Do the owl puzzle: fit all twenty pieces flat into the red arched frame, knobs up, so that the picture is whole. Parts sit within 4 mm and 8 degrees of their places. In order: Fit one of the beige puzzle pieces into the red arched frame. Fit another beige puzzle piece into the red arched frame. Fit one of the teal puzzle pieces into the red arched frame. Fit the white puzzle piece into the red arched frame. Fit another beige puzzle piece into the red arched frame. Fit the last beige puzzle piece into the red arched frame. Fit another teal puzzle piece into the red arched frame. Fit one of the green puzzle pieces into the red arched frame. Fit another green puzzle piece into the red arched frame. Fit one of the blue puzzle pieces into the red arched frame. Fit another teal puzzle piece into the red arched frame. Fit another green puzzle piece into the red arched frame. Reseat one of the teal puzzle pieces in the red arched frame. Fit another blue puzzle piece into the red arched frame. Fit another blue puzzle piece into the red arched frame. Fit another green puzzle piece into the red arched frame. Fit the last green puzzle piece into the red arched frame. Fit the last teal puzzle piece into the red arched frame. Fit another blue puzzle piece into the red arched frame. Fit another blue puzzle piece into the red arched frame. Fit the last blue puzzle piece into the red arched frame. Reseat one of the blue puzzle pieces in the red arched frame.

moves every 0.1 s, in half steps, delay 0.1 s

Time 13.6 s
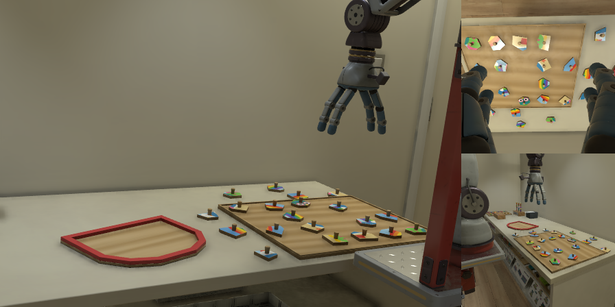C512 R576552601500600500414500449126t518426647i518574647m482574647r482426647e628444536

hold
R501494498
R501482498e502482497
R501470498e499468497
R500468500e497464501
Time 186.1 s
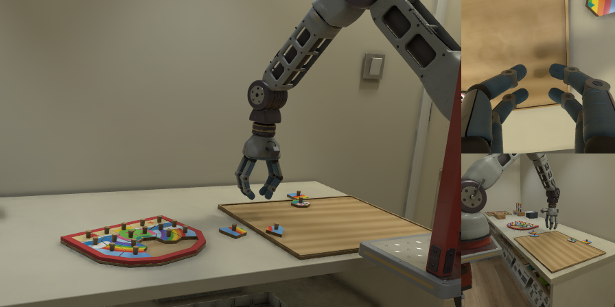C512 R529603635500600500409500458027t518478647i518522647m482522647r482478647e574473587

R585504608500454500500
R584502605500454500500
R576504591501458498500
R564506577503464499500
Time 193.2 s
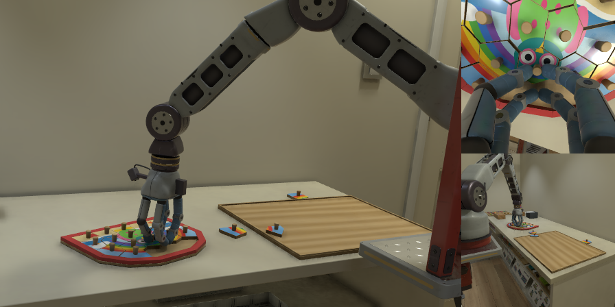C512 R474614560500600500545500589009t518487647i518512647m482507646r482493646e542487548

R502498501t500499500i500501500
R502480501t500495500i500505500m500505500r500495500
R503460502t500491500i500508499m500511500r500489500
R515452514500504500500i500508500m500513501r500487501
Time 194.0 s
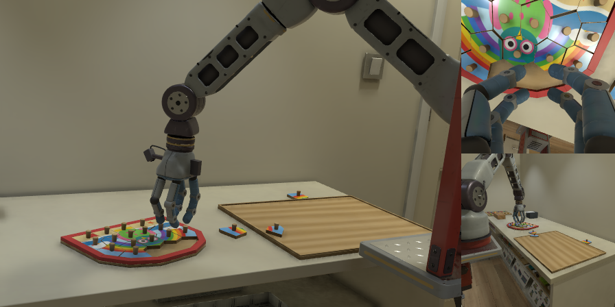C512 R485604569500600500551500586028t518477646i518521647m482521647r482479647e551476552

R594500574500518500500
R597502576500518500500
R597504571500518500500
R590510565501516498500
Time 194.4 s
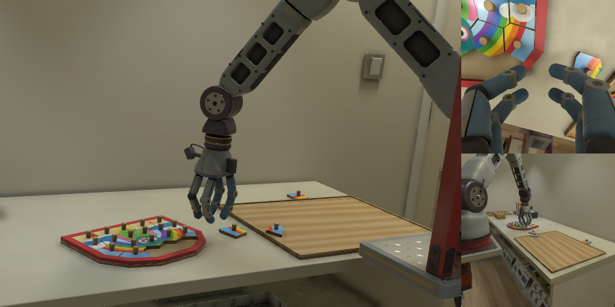C512 R505604584499600500562501579027t518478646i518522647m482522646r482478646e561469561

R575514558499514497500
R553516543499510497500
R534512529500506500500
R517506515
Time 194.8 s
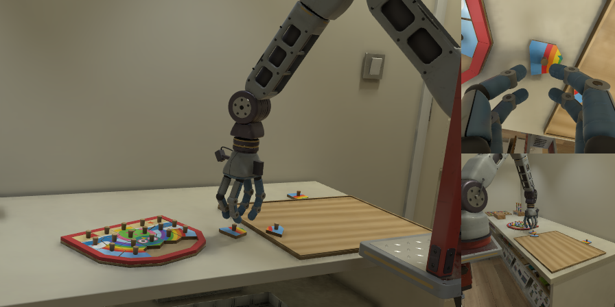C512 R517607593500600499568501574027t518479646i518522647m482522646r482478646e566468567

R506502506
hold
hold
R497516501i500498500m500499500r500501500
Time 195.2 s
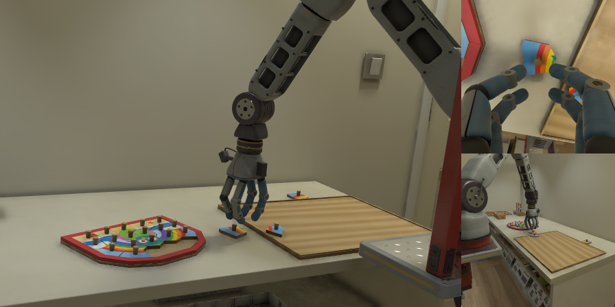C512 R518607594500600499568501573027t518479646i518522647m482522646r482478646e566468568

R497530501t500504500i500495500m500496500r500504500
R497534501
R497524501i500495500m500496500r500504500
R497518501t500504500i500495500m500496500r500504500
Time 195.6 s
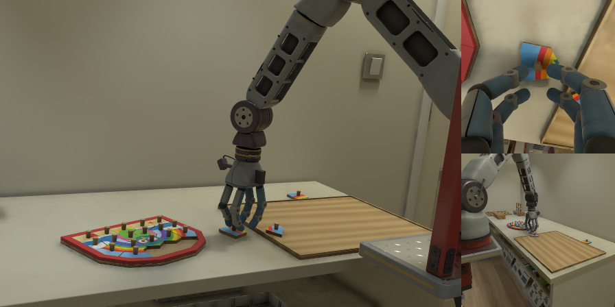C512 R517613594500600499568500573019t518482646i518517647m482518646r482482646e562472570

R500510500i500495500m500496500r500504500
R500504500t500504500i500495500m500496500r500504500
Rt500504500i500495500m500496500r500504500
Ri500495500m500496500r500504500
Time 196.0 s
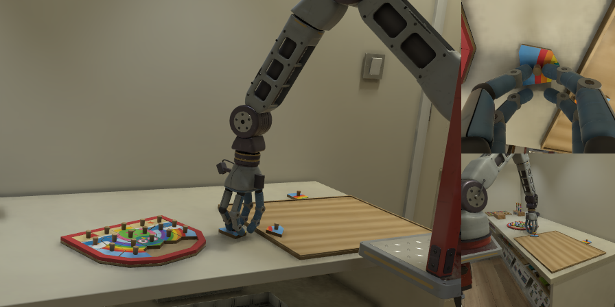C512 R517615594500600499568500573010t518486646i518512647m482514646r482486646e562473570

Rt500499500i500499499m500496500r500505500
Ri500500499m500495500r500505500
Rm500495500r500505500
Rm500495500r500505500
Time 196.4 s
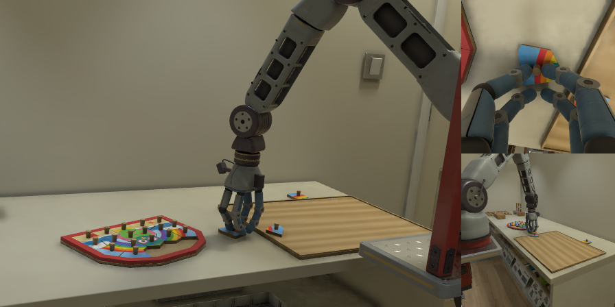C512 R517615594500600500568500573011t518485646i518512647m482509647r482491647e562473570

R500498500m500495500r500505500
R499480502t500503499i500495498m500497498r500504498
R496458500500498500500t500507497i500489496m500491495r500509495
R485446486500484500500t500511496i500484493m500486492r500514492
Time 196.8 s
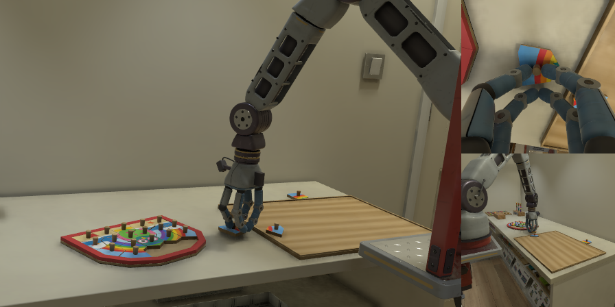C512 R517611594500600499568500574008t518486646i518510646m482507646r482494646e564470569

R471450467500466500500i500486494
R449470444500444500500
R432490427500424500500m500487494
R420500416501410498500
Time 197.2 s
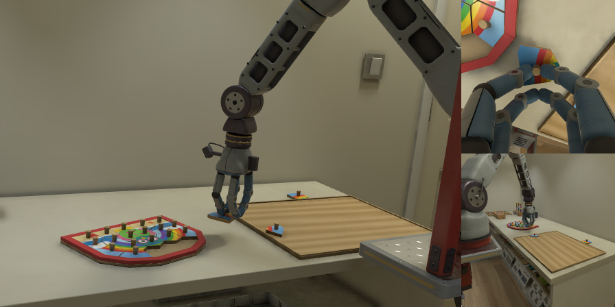C512 R509604586500600500543500590007t518487646i518510646m482506645r482495645e564467563

R416500411500402500500
R412504409500398500500
R416506411500398500500
R423508418499408502500
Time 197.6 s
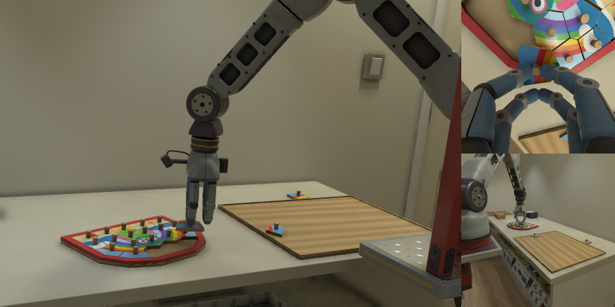C512 R491604568501600501473499596007t518487646i518510646m482506645r482495645e555472553

R435508429497422501500
R453508446498442499500
R469506466500462500500
R486504485499480502500
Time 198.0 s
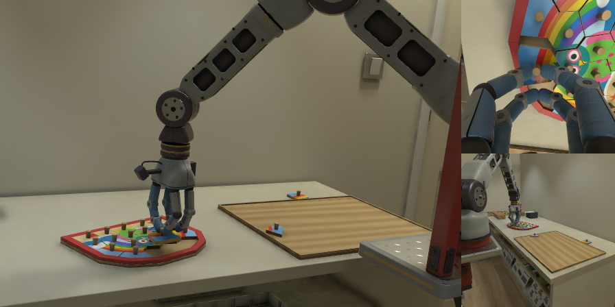C512 R479606554501600501428500569007t518487646i518510646m482506645r482495645e547480544

hold
R500500500
hold
R500502500
R500510500500502500500
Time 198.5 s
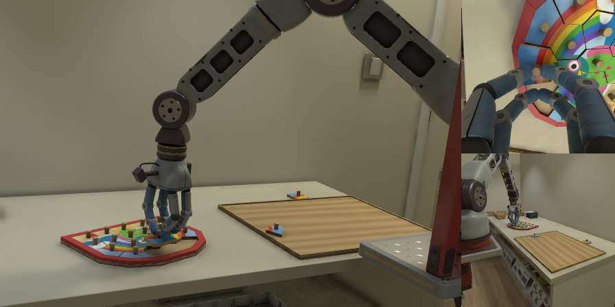C512 R478606553500600500426500567007t518487646i518510646m482506645r482495645e547480544

R499520502500504500500
R499524502
R499522502
R500516500
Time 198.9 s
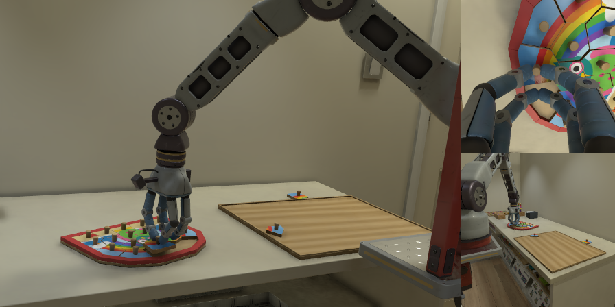C512 R478611553500600500427500568007t518487646i518510646m482506645r482495645e545482544

R502514501
R502510501
R500508500
hold
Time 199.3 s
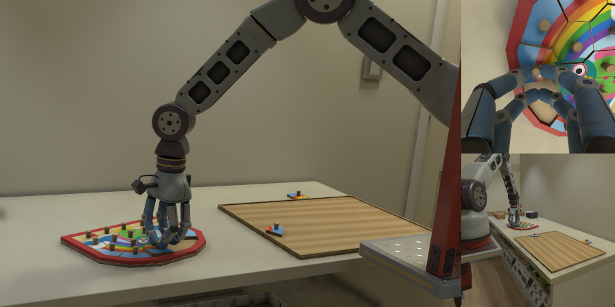C512 R478613554500600500427500568006t518487646i518510645m482506645r482495645e544484544

hold
hold
R497492501
R497482501
R499474502
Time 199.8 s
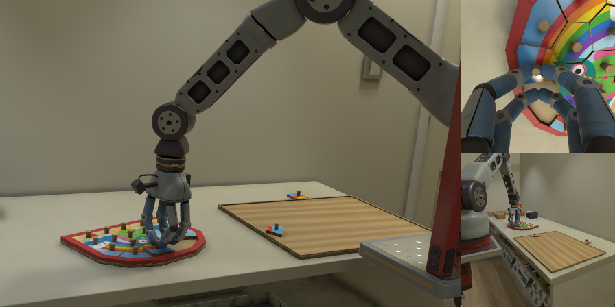C512 R478611554500600500427500568006t518487646i518510645m482506645r482495645e545483544

R500474500
R500480500
R500486500
R502494501
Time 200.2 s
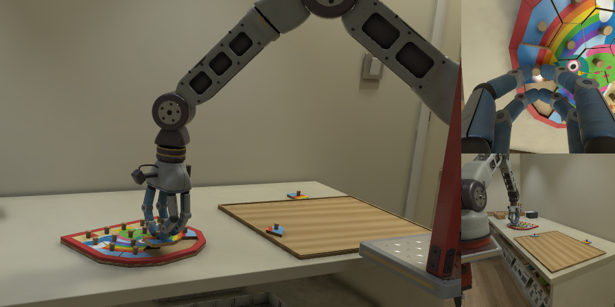C512 R478607554500600500427500568006t518487646i518509645m482506645r482495645e547480544

hold
hold
hold
R498508499506500490500
R497518498512498484500
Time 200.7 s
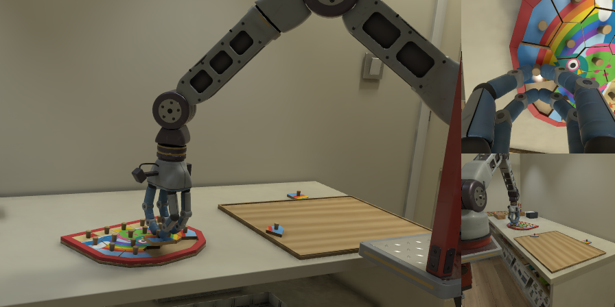C512 R478607554501600500427500568006t518487646i518509645m482506645r482495645e546481544

R497522498510498487500
R500518500
R502514501
R501514498
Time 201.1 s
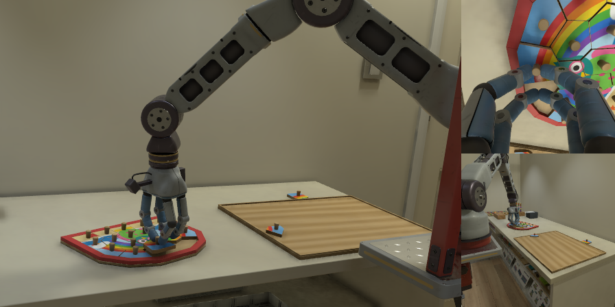C512 R478611554508599506426502568006t518487646i518509645m482506645r482495645e542486542

R500510500
R500508500
R500504500
hold
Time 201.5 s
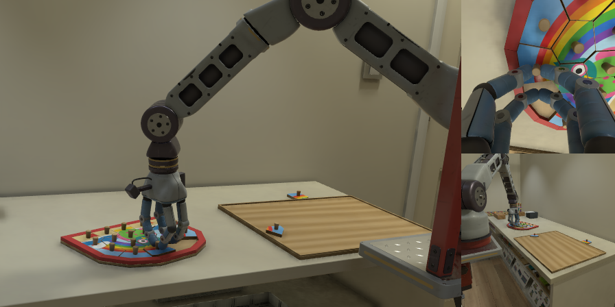C512 R478612554508599506426502568006t518487646i518509645m482506645r482495645e542487542

hold
hold
R500502500t500505498i500494498m500493497r500507497
Rt500501500i500499500m500499500r500501500
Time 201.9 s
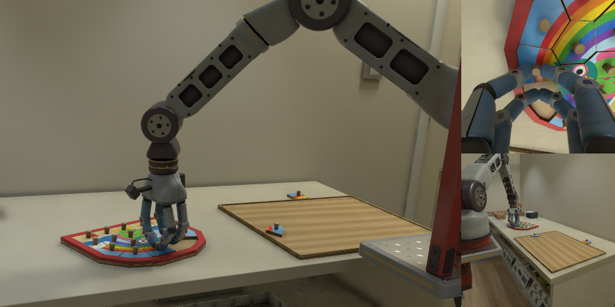C512 R478613554508599506426502568006t518487646i518510645m482506645r482495645e542487542

R500502500t500499500i500501500m500501500r500499500
hold
Rt500499499i500501499m500501499r500499499
R498498499t500499500
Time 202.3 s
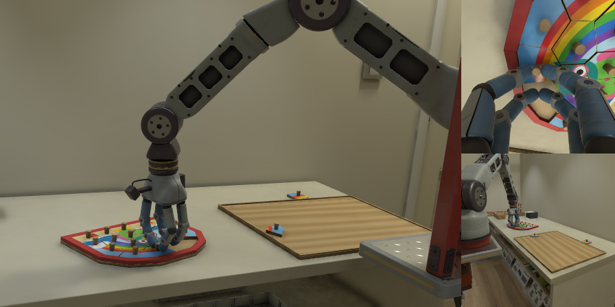C512 R478613554508600506426502568010t518485646i518511646m482508646r482493646e542487542

R497484498t500495500i500505500m500505500r500495500
R498468499t500491501i500509501m500512501r500487501
R509458519500496500500i500509501m500513501r500487501
R523460544498490499500t500496500r500490501
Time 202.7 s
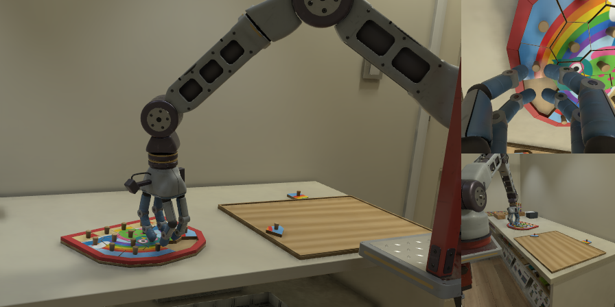C512 R478608554508600506426502567025t518477647i518519646m482517646r482483646e544484543

R538474569498484499500t501500500
R551490586497480501500t500502500
R561498606497476501500i500501500
R565498618497474501500r500499500
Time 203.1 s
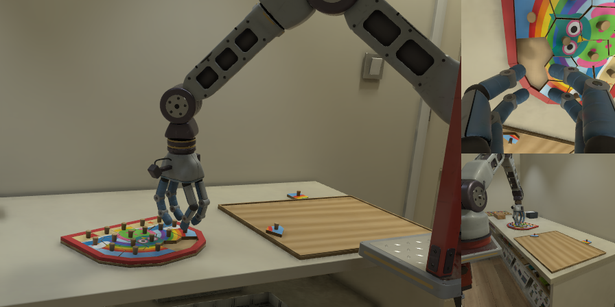C512 R488604572507600505417503556027t518478647i518521646m482522646r482479647e551477552

R568502624498474499500
R568502624497474501500
R567502623497472501500
R564500624497472501500
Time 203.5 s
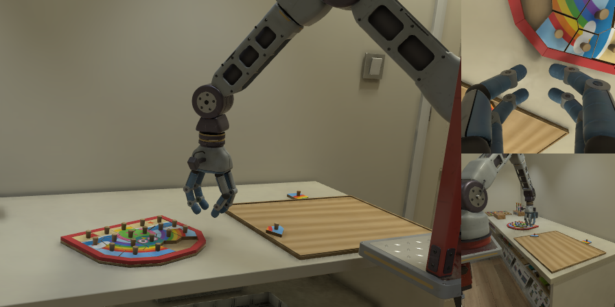C512 R501604594506600504409503541027t518478647i518522646m482522646r482478647e556475563

R563498621498472499500
R566498620498472499500
R566496620499472502500
R567494623499472502500
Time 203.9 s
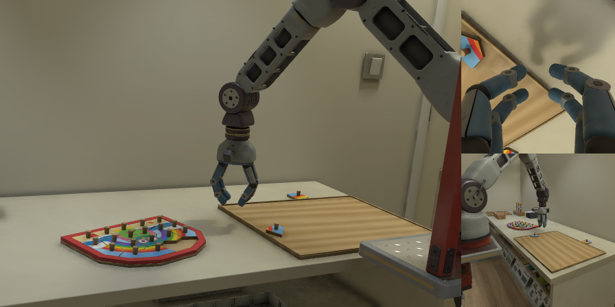C512 R514604620505600503402504521027t518478647i518522646m482522646r482478647e564475578

R569496620499472502500
R571502621500474500500
R572502619500474500500
R570498618497472501500
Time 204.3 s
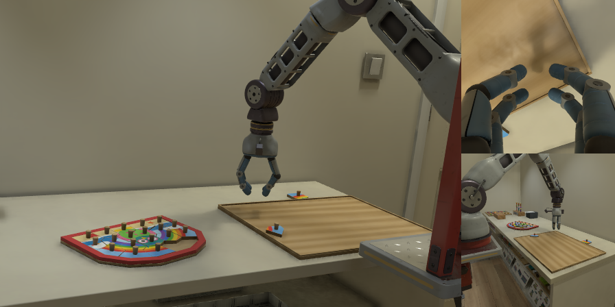C512 R531604648503600502400503499027t518478647i518522646m482522646r482478647e576478595

R569498620499472502500
R571502621499472502500
R572506622499472502500
R571508623500474500500
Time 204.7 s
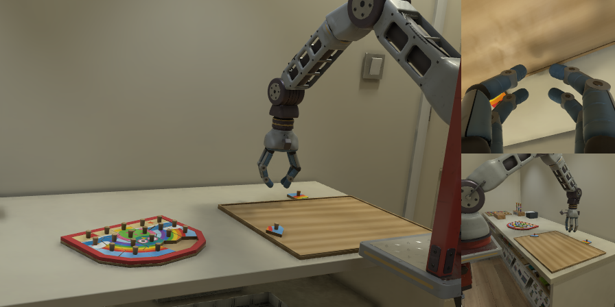C512 R546604673501600500402501479027t518478647i518522646m482522646r482478647e585485608

R563512609500476500500
R554514590500480500500
R540514566502484501500
R525510545502490501500
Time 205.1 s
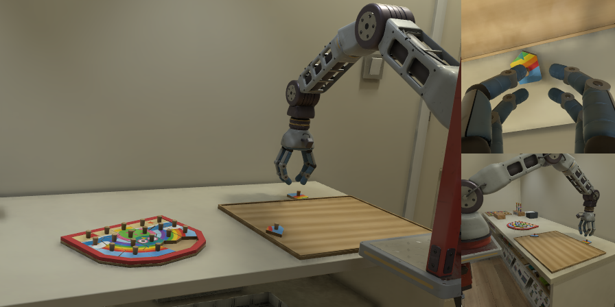C512 R557607693500600500407500465027t518478647i518522646m482522646r482478647e591496619

R511506520
R503502506
R500500500
hold
R500502500t500502500i500499500m500499500r500502500
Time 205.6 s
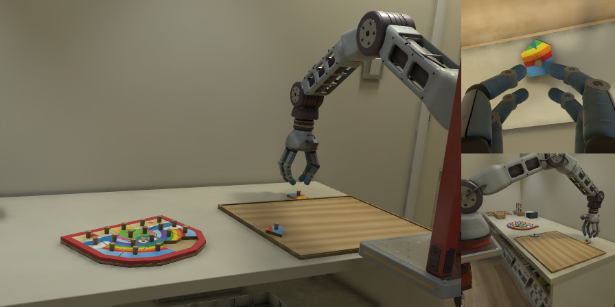C512 R559607695500600500407500463027t518478647i518522646m482522646r482478647e592498620

R498516499t500505500i500495500m500496500r500505500
R498532499t500505500
R498534499t500505500i500495500m500496500r500505500
R500524500t500505500i500495500m500496500r500505500
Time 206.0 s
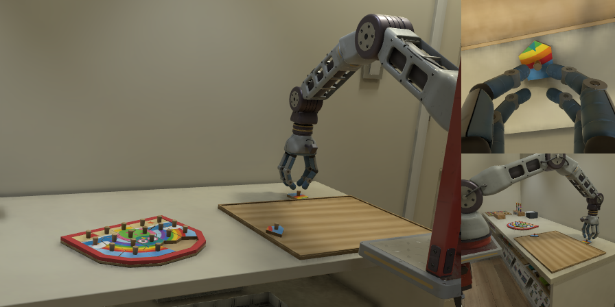C512 R559611695500600500407500463019t518483647i518518646m482518646r482482647e591500621

R500516500t500505500i500495500m500496500r500505500
R500510500t500505500i500495500m500496500r500505500
Rt500505500i500495500m500496500r500505500
R500502500t500500499i500500499m500496500r500505500
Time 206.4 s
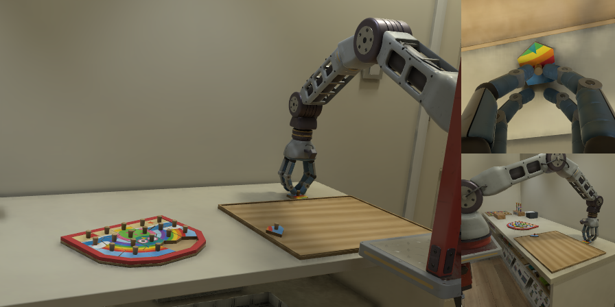C512 R559614695500600501407500463009t518488647i518514647m482514646r482488647e591502622

Rt500500499i500500499m500495500r500505500
Rm500495500r500505500
Rm500495500r500505500
Ri500501500m500495500
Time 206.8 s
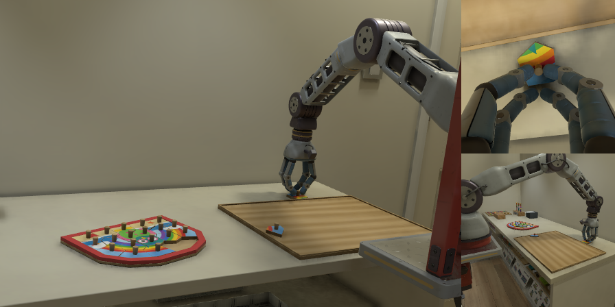C512 R559615695500600501407500463010t518488646i518514646m482509647r482494647e591502622

Ri500499500m500499500r500502499
R500496500t500505498i500493498m500494497r500507496
R500478500t500509497i500487495m500488494r500513493
R499458497t500510496i500485494m500485492r500516492
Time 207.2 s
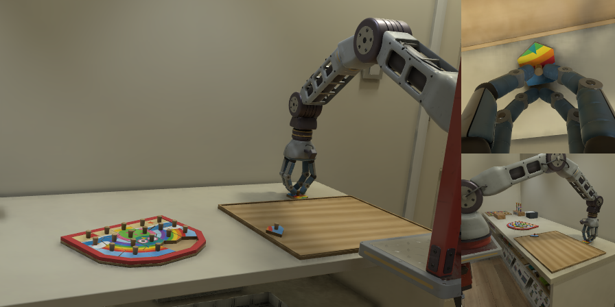C512 R559613695500600501407500463008t518489646i518513646m482507646r482495646e591501621

R492450482500510500500r500515493
R479456460500522500500t500509496m500486493
R464470435500538500500
R456488414500552500500
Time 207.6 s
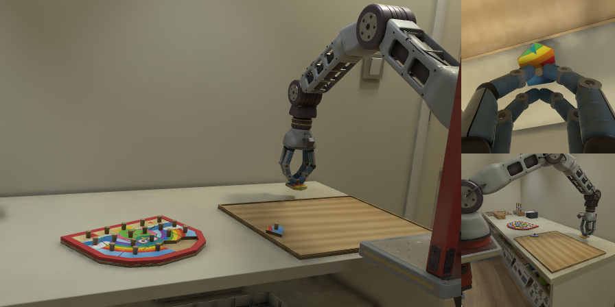C512 R555604688500600501403500477007t518490646i518513646m482507646r482496646e590492615

R448500395497562501500
R441500384499566502500
R437502379500568500500
R434502380498568499500
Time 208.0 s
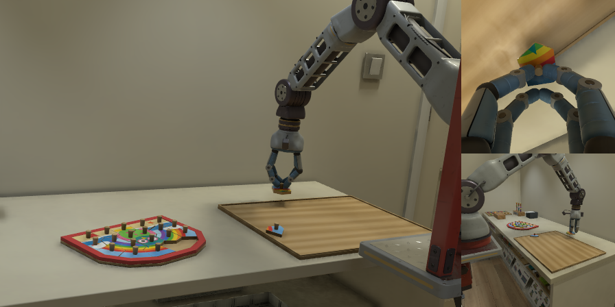C512 R543604664500600501403500524007t518490646i518513646m482507646r482496646e583481604

R435504382498570499500
R436504384499570502500
R437500382499570502500
R438496380499568502500
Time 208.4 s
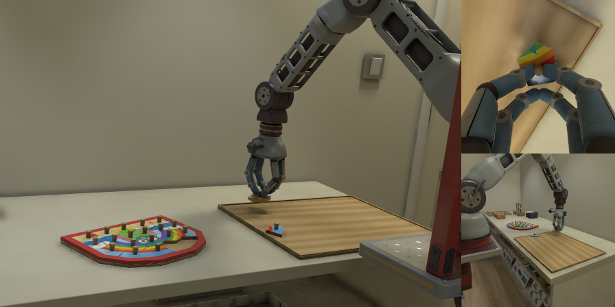C512 R529605640500600500426500567007t518490646i518513646m482507646r482496646e575475591

R438496377500568500500
R439500378498570499500
R440502381497570501500
R443500385499570502500
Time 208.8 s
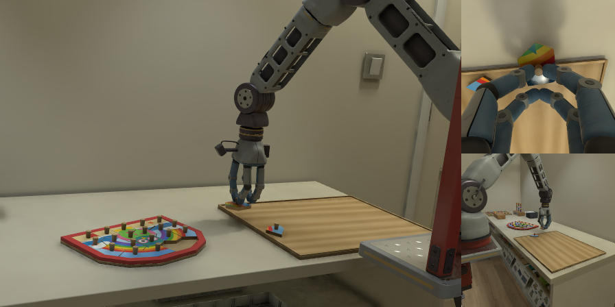C512 R516605614501600500467500594007t518490646i518513646m482507646r482496646e567472578

R441502384500570500500
R440504381500570500500
R439502383499570502500
R439498383499570502500
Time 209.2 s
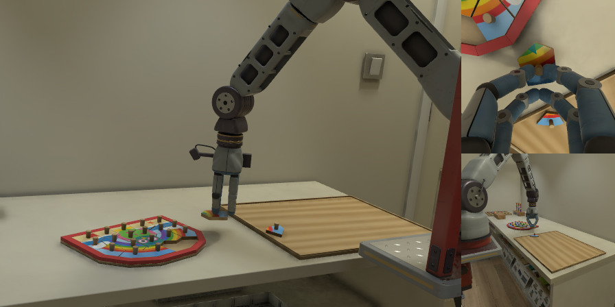C512 R504605590500600500517499599007t518490646i518513646m482507646r482496646e560471564

R437500379497570501500
R436504376498568499500
R441508391500562500500
R450510412499552502500
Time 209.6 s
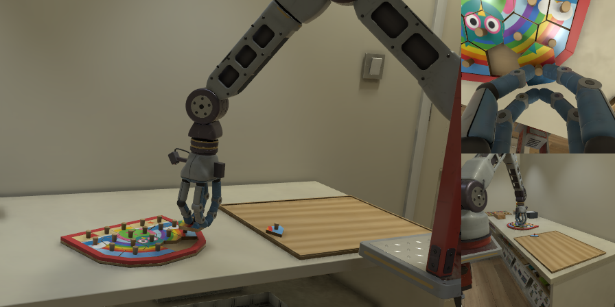C512 R490606565501600500561499580007t518490646i518513646m482507646r482496646e553474550

R464508439499538502500
R478508459500526500500
R489504480500514500500
hold
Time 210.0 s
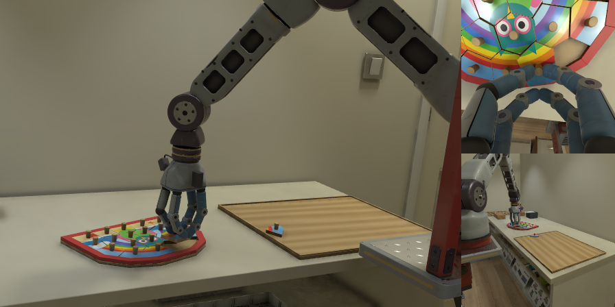C512 R485607555501600500576500565007t518490646i518513646m482507646r482496646e549477545

hold
hold
R500510500499502502500
R500522500
R502524501502502501500
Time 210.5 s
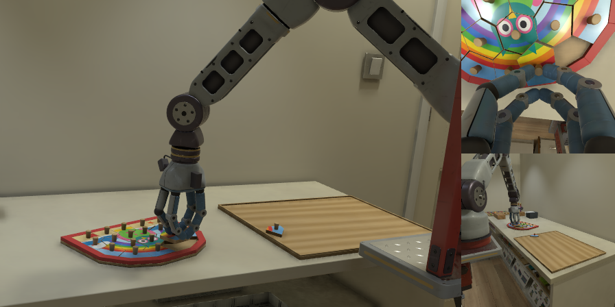C512 R485609555500600500576501564007t518490646i518513646m482507646r482496646e549478545

R503518502
R503512502
R503510502
R502508501
